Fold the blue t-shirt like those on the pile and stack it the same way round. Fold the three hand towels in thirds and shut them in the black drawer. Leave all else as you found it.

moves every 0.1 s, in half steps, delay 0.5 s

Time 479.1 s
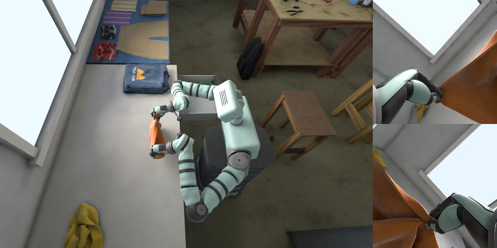C558 R469730404459591497409459492002t512527605i518541605m502543606e502734473 L473729347466594497594534507000t510462603i517466602m502459607e526709278

R504496500
hold
hold
hold
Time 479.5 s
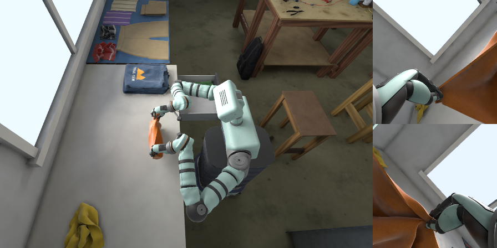C558 R469730404459591497409459492002t512527605i518541605m502543606e502734473 L473729347466594497594534507000t510462603i517466602m502459607e526709278

hold
hold
hold
hold
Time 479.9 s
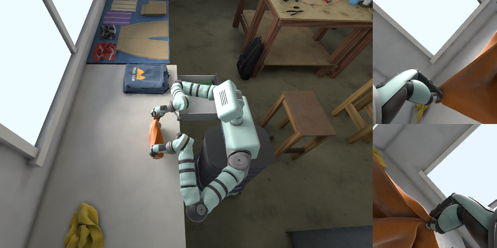C558 R469730404459591497409459492002t512527605i518541605m502543606e502734473 L473729347466594497594534507000t510462603i517466602m502459607e526709278

hold
hold
hold
hold
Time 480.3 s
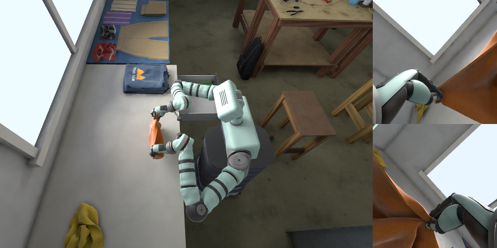C558 R469730404459591497409459492002t512527605i518541605m502543606e502734473 L473729347466594497594534507000t510462603i517466602m502459607e526709278

hold
hold
hold
hold
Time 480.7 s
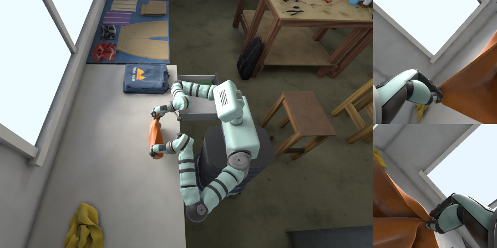C558 R469730404459591497409459492002t512527605i518541605m502543606e502734473 L473729347466594497594534507000t510462603i517466602m502459607e526709278

hold
hold
hold
E500492
E500476
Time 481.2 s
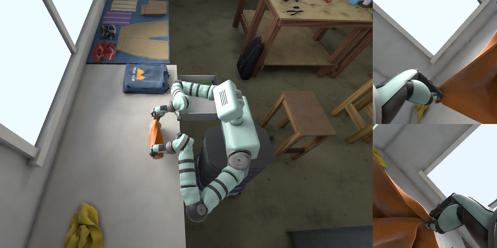C558 R469730404459591497409459492002t512527605i518541605m502543606e502734473 L473729347466594497594534507000t510462603i517466602m502459607e526709278

E500465
E500470
hold
hold
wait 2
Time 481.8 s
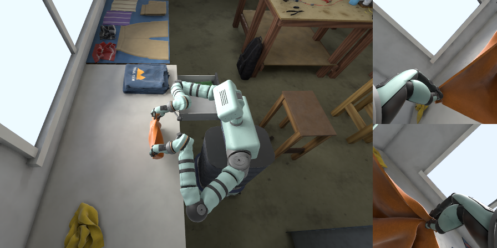C558 R469730404459591497409459492002t512527605i518541605m502543606e502734473 L473729347466594497594534507000t510462603i517466602m502459607e526709278

hold
hold
hold
Re501474512
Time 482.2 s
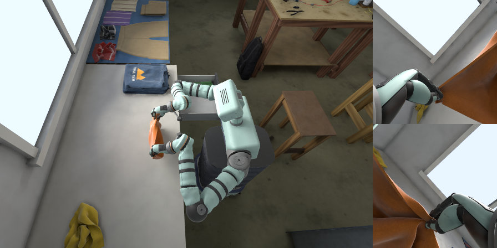C558 R469730404459591497409459492002t512527605i518541605m502543606e502734473 L473729347466594497594534507000t510462603i517466602m502459607e526709278

Re504440528
Re508424533
Re512420529
R504496500e514424523
Re511454513
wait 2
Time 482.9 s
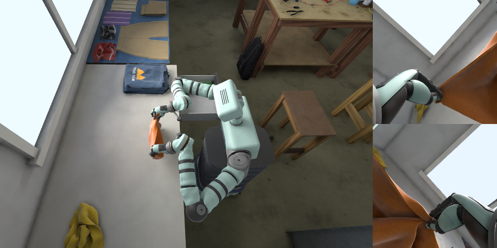C558 R469730404459591497409459492002t512527605i518541605m502543606e502727476 L473729347466594497594534507000t510462603i517466602m502459607e526709278

hold
L502496500
hold
hold
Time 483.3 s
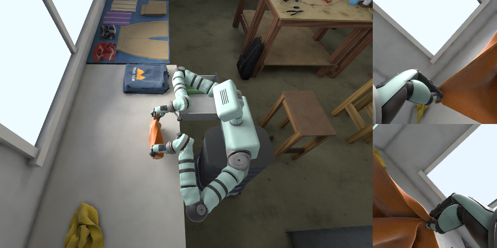C558 R469730404459591497409459492002t512527605i518541605m502543606e504712481 L473729347466594497594534507000t510462603i517466602m502459607e526709278

R502492502494500498500 L502480502
R500488502488500495500 L500464504498500500500
R500488504486500495500 L499456508496500500500
R500490502484500495500 L499454508
R498488502483498493500 L501450508498500500500
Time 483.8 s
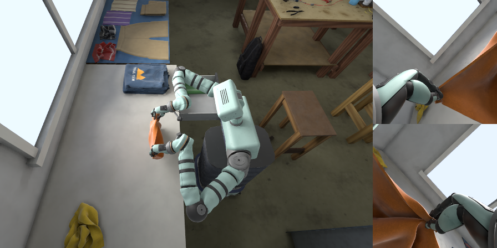C558 R469730404459591497409459492002t512527605i518541605m502543606e505712481 L473729347466594497594534507000t510462603i517466602m502459607e526709278

R498486502483498493500 L499448508496500500500
R498486502482500495500 L499444508
R498488500480500495500 L499444508496500500500
R498486500479498492500 L498442506
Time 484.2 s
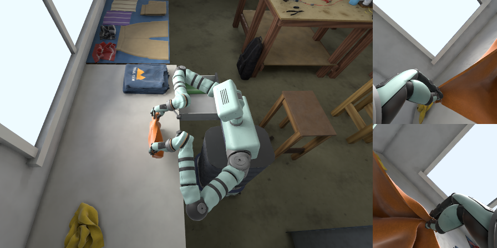C558 R469728404462592489408462496002t512527605i518541605m502543606e506713484 L473721348466594496594534507000t510462603i517466602m502459607e525704281

R498488500479498492500 L496440506496500502500
R498488498479498492500 L497438508496500504500
R498490496477498492500 L499438510494500504500
R499490492475498492500 L501438512494500504500
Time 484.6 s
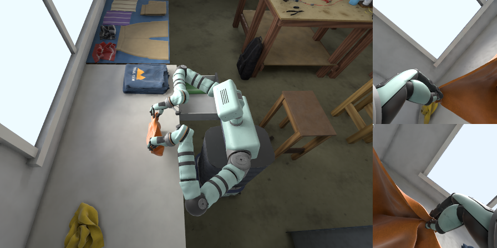C558 R468726404467592478406466499002t512527605i518541605m502543606e507714486 L472712350467594494594534506000t510462603i517466602m502459607e525698283

R497492486473496492500 L499438514492500505500
R498492476473496492500 L497438514492500505500e490480531
R500492470473496492500 L497440512492502505500
R500494468473496492500 L499442510492502505500
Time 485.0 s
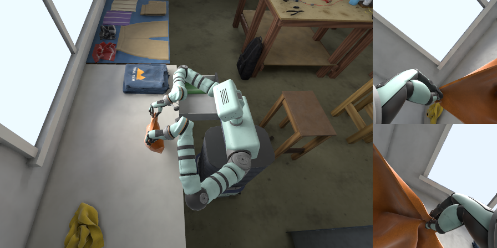C558 R467724403473588461404472503002t512527605i518540605m502543606e509718490 L471698351466594491594534505000t510462603i517466602m502459607e524689289

R500492468473496492500 L501446508492500505500
R502492468472496494500 L502450506494500506500
R504492468474496494500 L500454506496500504500
R502492468474496494500 L502458506496500504500
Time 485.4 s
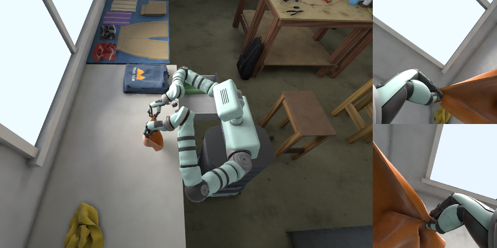C558 R466722398480580443402480506002t512527605i518540605m502543606e509722489 L470685354464592485593537503000t510462603i517466602m502459607e523683296

R503492466474496496500 L504462506494502504500
R505492464476496496500 L504466506494502504500
R505492466478496496500 L502468504496500504500
R502492468478496496500 L502470502496500504500
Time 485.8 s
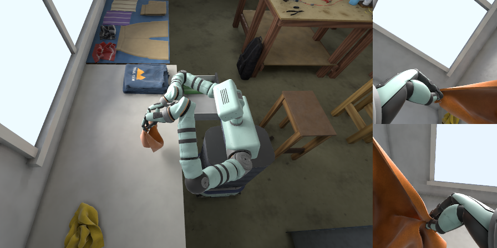C558 R466721392486569429401486506002t511527605i518540605m502543606e508727487 L469675356461590481592540500000t510462603i517466602m502459607e523679300

R504492470480498497500 L504474502
R505494482 L506484500498500502500
hold
R502498498 L504496500
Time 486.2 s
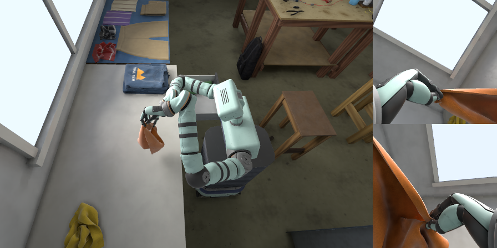C558 R467719383491553416400492505002t511527605i518540605m502543606e506735482 L469666357459588477591541498000t510462603i517466602m502459607e524675305

hold
hold
hold
hold
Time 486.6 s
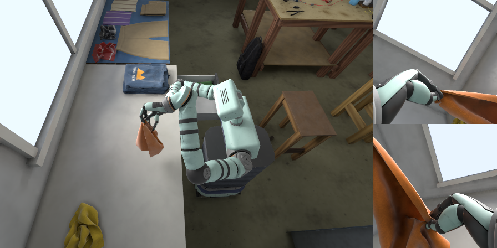C558 R467718378493544411400494505002t511527605i518540605m502543606e505738478 L469663358458587475591542497000t510462603i517466602m502459606e524673306

hold
R505500490
R505502480
R504502478
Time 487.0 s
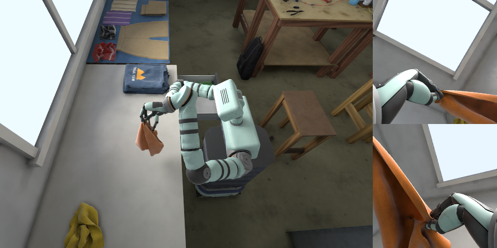C558 R467718378493544410400494505002t511527605i518540605m502543606e505738478 L469663358458587475590542497000t510462603i517466602m502459606e524673307

R504502478
R506502478
R505502480
R505500488
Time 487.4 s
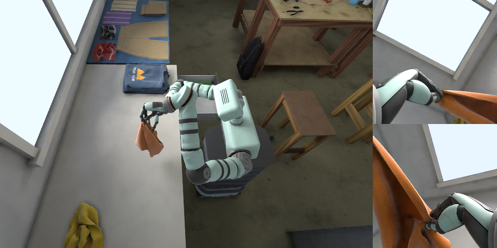C558 R467718377493544410400494505002t511527605i518540605m502543606e505739478 L469662358458587475590542497000t510462603i517466602m502459606e524673307

hold
hold
R502498500
hold
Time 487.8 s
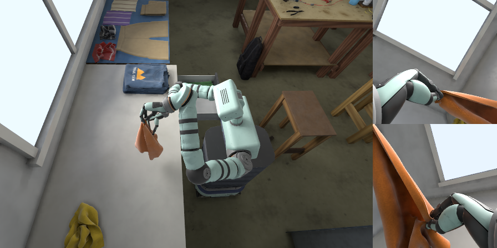C558 R467719372493544411400494505002t511527605i518540605m502543606e503740472 L469663358458587475591542497000t510462603i517466602m502459606e524673307

R502496498t505534483i498483490m502489493
R502496496t503516494i500500499m501501498
R502496494t502498499i500515501m501511499
R502494494t502492500i500517501m502513500
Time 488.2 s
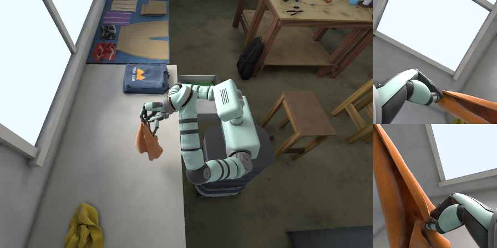C558 R468719371493544411400494505002t511527605i518540605m502543606e503740472 L469663358458587475590542497000t510462603i517466602m502459606e524673307

R500494494t501490500i499516499m501514500
R501496492t500493500i500508499m501508500
R502496494t500498500i500502500m500503500
Rm500499500
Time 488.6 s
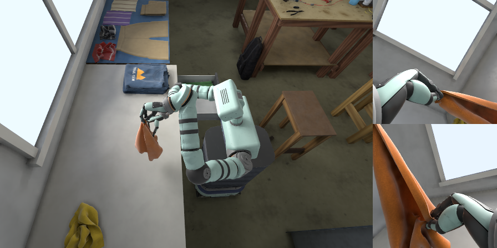C558 R468719370493544411400494505003t511528605i518542605m502544606e503740471 L469663358458587475590542497000t510462603i517466602m502459606e524673307

hold
Ri500499500
hold
hold
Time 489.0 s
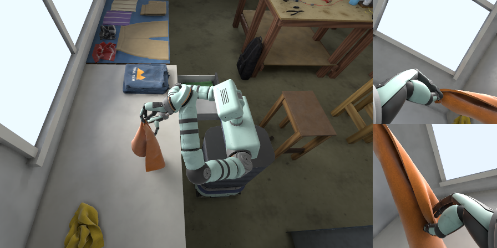C558 R467719369493544411400494505027t513520604i517559605m504559605e502739470 L469662358458587475590542497000t510462603i517466602m502459606e524673307

hold
hold
hold
hold
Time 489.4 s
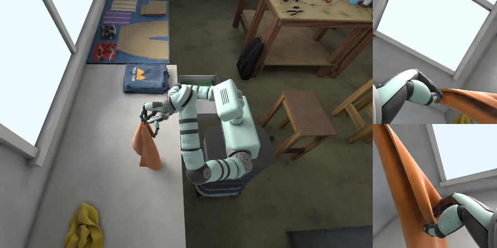C558 R467719369493544411400494505026t513520605i518559606m504558605e502739470 L469662358458587475590542497000t510462603i517466602m502459606e524673307

hold
R504498502t500503500i500497500m500498500
R506498504t500505500i500494500m500495500
R506498504t500505500m500495500
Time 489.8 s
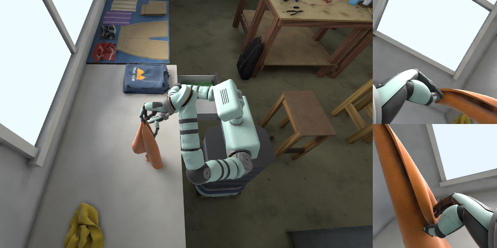C558 R467719369493544411400494505026t513520605i518559605m504558605e502739470 L469662358458587475590542497000t510462603i517466602m502459606e524673307

Rt500505500i500494500m500495500
R504498502t500505500i500494500m500495500
Rt500505500i500494500m500495500
Rt499505500i500494500m500495500
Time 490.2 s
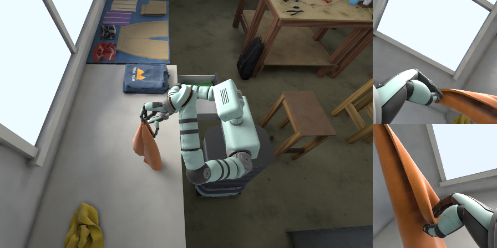C558 R467719369493544411400494505025t513521605i518558605m504558605e502739470 L469662358458587475590542497000t510462603i517466602m502459606e524673307

Rt499505500i500493500m500495500
Rt500505500i500493499m500494500
Rt500507499i500492498m500494499
Rt500503499m500493499
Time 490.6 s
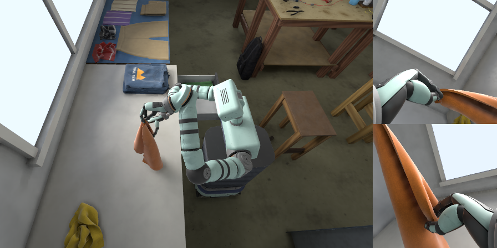C558 R468719369493544411400494505012t513527605i518551606m504552605e502740471 L469662358458587475590542497000t510462603i517466602m502459606e524673307

Ri500496499
Rt501519493i498489495m500493496
Rt503533486i497481491m501490493
Rt505541478i497475486m501486491
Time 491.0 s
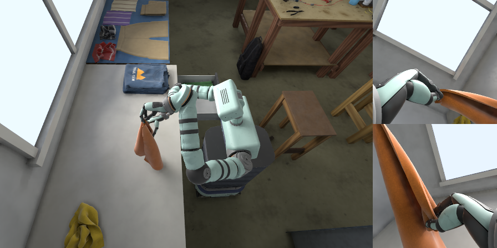C558 R468719370493544411400494505004t513529606i518545606m504547606e502740471 L469662358458587475590542497000t510462603i517466602m502459606e524673307

hold
hold
hold
hold
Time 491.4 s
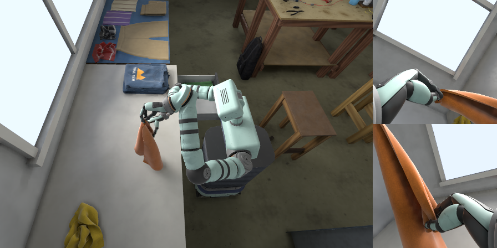C558 R468719370493544411400494505003t513528606i518542606m503544607e502740471 L469662358458587475590542497000t510462603i517466602m502459606e524673307

hold
R501490518504500502500 L502496498
R499482536510500503500 L502496496502500500500
R501476544514502503500 L504496498504500500500
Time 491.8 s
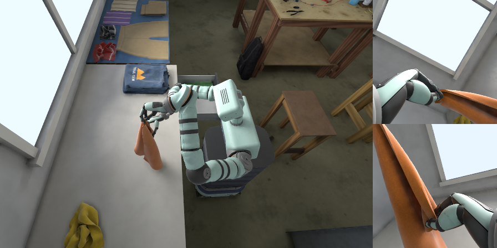C558 R468719370493544411400494505001t513530605i518542605m505545606e502740471 L469662358458587475590542497000t510462603i517466602m502459606e524673307

R503472544514502503500 L506494498
R503470544516502505500 L506494494502502500500
R501466544518502505500 L507496492504502500500
R501460544522504506500 L507496492506500500500
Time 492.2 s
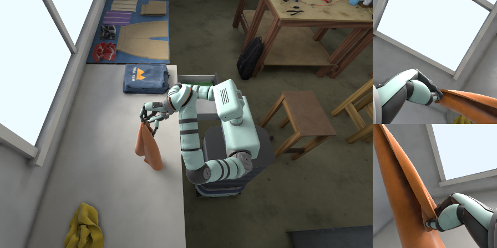C558 R468718372493546412400493505001t513530605i518542605m505545607e503737474 L468662357458587475591542497000t510462603i517466602m502459606e524673306

R503456542526504506500 L507496492506498498500e494510498
R505450544528504506500 L507494492506500498500
R503444546529504508500 L507494492506500500500
R503438544529504508500 L509496491506500500500
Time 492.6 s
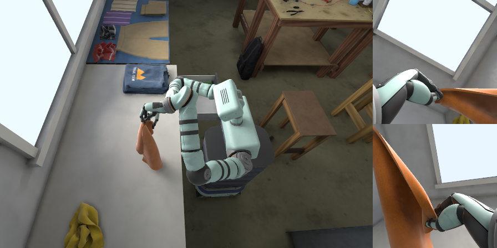C558 R467714381490554416401490505001t513530605i518542605m505545607e504731480 L469662357458588477590542497000t510462603i517466602m502459606e525673305

R505436538529506508500 L511496491508500499500
R508438531530506506500 L511494489508500499500
R508440523530504506500 L509494489506500500500
R507442513529502508500 L509496491506500500500
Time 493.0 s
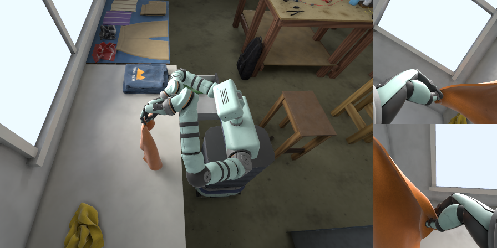C558 R467706392485568428401485506001t513530605i518542605m505545607e506718485 L469662355459589481591542499000t510462603i517466602m502459607e525675304

R508442507529502510500 L507498490506498498500
R508442505529502510500 L507498490506500498500
R510444505527502510500e501458466 L509496493506500500500
R510446505525502508500 L511496493506500500500
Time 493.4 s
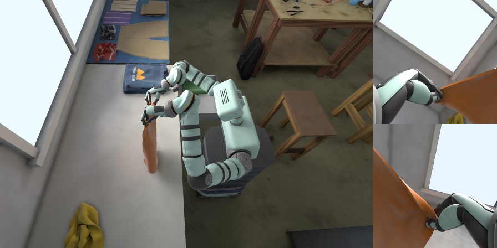C558 R467693401479581445403478505001t513530605i518542605m505546607e509703486 L471661354459590486591542502000t510462603i517466602m502459607e526675301

R510448503525502508500 L509498491506500498500
R508448501525502508500 L509496493506500498500
R506452500523502508500 L508496495506500500500
R506454500521502508500 L506496494504500500500
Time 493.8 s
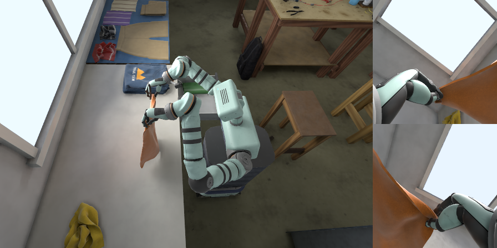C558 R468681404473590465404471501001t513530605i518542605m505546607e511690480 L472661352460591490591541504000t510462603i517466602m502459607e527675299

R508460499519502507500 L506496494504500500500
R506474498512500505500
hold
hold
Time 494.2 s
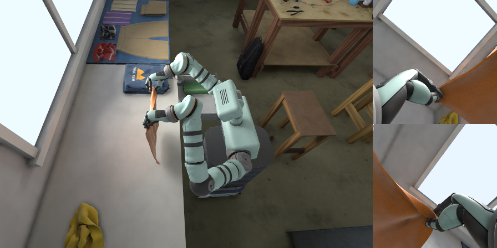C558 R469670405467593484406466496001t513530605i518542605m505546607e512681474 L473662350460592495591540506000t510461603i517466602m502459607e528676297

hold
hold
hold
hold
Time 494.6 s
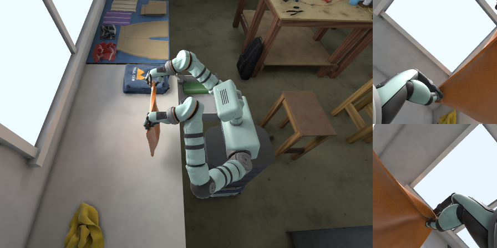C558 R470663406463593497407463492001t513530605i518542605m505546607e514675468 L474661349460592497591540507000t510461603i517466602m502459607e528676295

hold
hold
hold
hold
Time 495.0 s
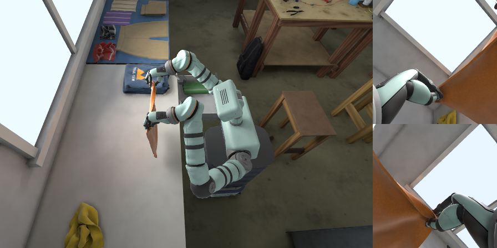C558 R470663406463593496408463492001t513530605i518542605m505546607e514675468 L474661349460592497591540507000t510461603i517466602m502459607e528676295

B496500500
B483500500
B469499500
B463499501
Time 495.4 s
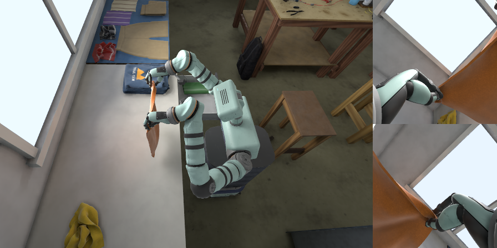C558 R470663406463593496408463492001t513530605i518542605m505546607e514675468 L474661349460592497591540507000t510461603i517466602m502459607e528676295

B466500501
B478500500
hold
hold
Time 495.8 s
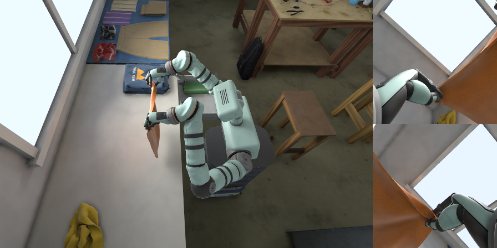C558 R472664406464593497407464492001t513530605i518542605m505546607e521674469 L476663349461592497592539507000t510461603i517466602m502459607e536676296

hold
hold
hold
hold
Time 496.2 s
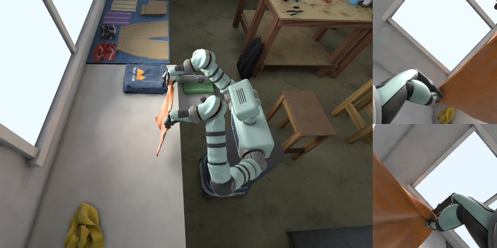C558 R490661407462592496408461492001t513530605i518542605m505546607e531675470 L494660351459591497591541507000t510461603i517466602m502459607e545676297

hold
hold
hold
hold
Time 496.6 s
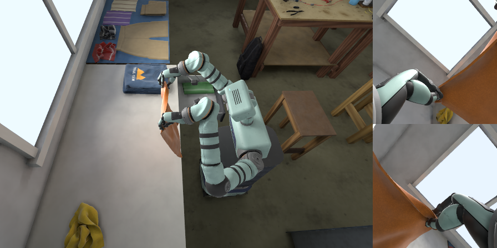C558 R484664407464593496407463492001t513530605i518542605m505546607e530675470 L488662350461592497592539507000t510461603i517466602m502459607e545676297

hold
hold
hold
hold
